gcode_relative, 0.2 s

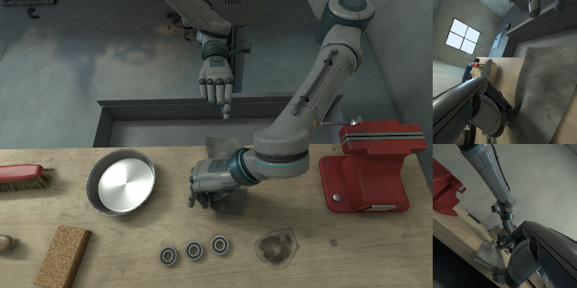R 487 15 951, 71 6 -70, 70 7 71, 26, tips 15 16 122, 15 79 123, 6 36 87, -9 32 78, -18 32 70. L 679 -16 923, 36 -11 -92, 31 95 0, 0, tips 14 -37 119, 22 -49 119, 5 -49 122, -12 -48 120, -28 -73 108. Camera 804 21 1438, -43 -5 -90, -3 100 -4

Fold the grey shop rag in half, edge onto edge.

T1 G91 G1 X0.0 Y0.0 Z0.0 A0.0 B0.0 C0.0 S26.4
T2 G91 G1 X-1.6 Y-3.5 Z0.0 A-0.4 B-0.4 C-0.8 S0.0
T2 M100 (thumb) -1.2 4.8 3.6
T2 M100 (index) 0.1 -3.7 2.4
T2 M100 (middle) -0.5 -2.4 1.3
T2 M100 (ring) -0.5 -2.5 0.5
